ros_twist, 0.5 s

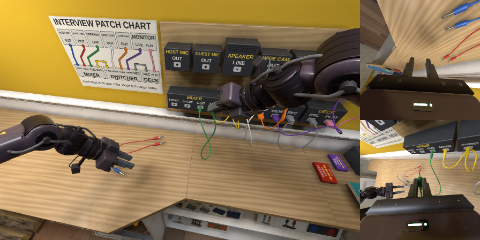R 489 -120 355, 54 45 -71, 10 -88 -47, 11. L 454 174 138, 12 -60 -79, 92 37 -14, 31. Base. Head -2 44. Camera 137 -3 657, 72 -3 -70, -4 -100 0

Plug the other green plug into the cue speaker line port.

right_twist: {linear: {x: 0.083, y: -0.125, z: 0.101}, angular: {x: 0.18, y: 0.08, z: -0.42}}
right_gripper: {position: 0.000}
left_twist: {linear: {x: 0.000, y: -0.001, z: 0.000}, angular: {x: 0.00, y: 0.00, z: 0.00}}
left_gripper: {position: 0.031}
cmd_vel: {linear: {x: 0.000, y: 0.000}, angular: {z: 0.000}}
head: {pan: 0.00, tilt: 0.00}
